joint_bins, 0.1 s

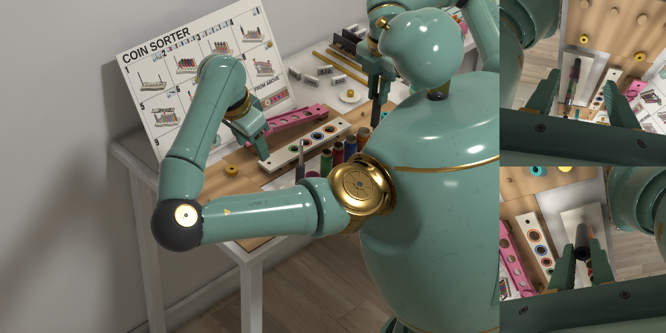R joints 123 35 -79 128 -106 120 145, 372 -111 175, -2 0 -100, -100 0 2, 19. L joints 131 75 -82 129 164 -113 9, 373 249 218, 0 -34 -94, 100 0 0, 55. Torso joints 182. Base. Camera -605 1068 1241, 59 -49 -64, -64 -77 0

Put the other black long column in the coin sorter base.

127 128 127 128 127 127 128 38 128 128 128 128 128 128 128 128 128 128 128 128
